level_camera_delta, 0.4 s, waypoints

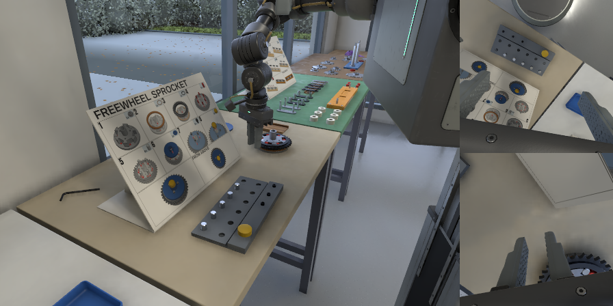R 77 414 886, 0 100 0, -58 0 82, 23. L 90 14 565, 0 100 0, -19 0 -98, 110. Base. Camera 1358, 0 45 89, 100 0 0

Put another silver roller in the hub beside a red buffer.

R452496350500500500500 L501500500 B500500500
